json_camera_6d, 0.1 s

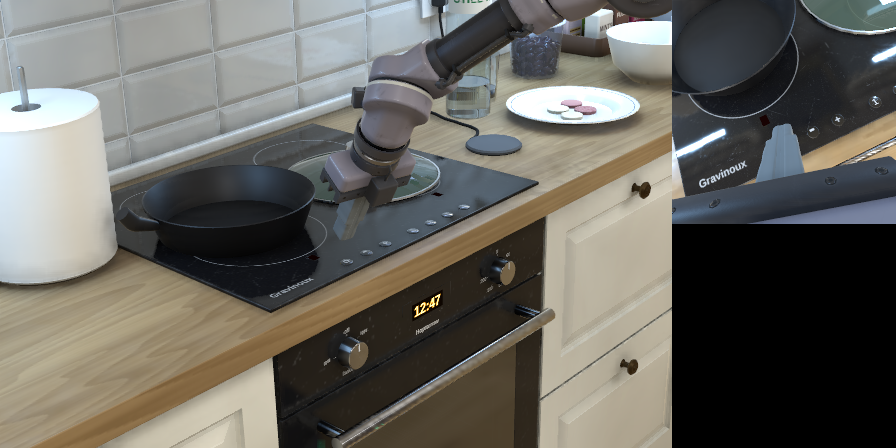R 12 5 1525, -25 63 74, 84 -24 48, 0. Camera 1537, -4 -92 -38
{"arm": {"position": [0.012, 0.005, 1.525], "rotation": [-0.476, -0.743, 0.470, 0.844, -0.236, 0.482], "gripper": 0.000}}

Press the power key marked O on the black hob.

{"arm": {"position": [0.011, 0.021, 1.532], "rotation": [-0.473, -0.749, 0.465, 0.844, -0.233, 0.483], "gripper": 0.000}}
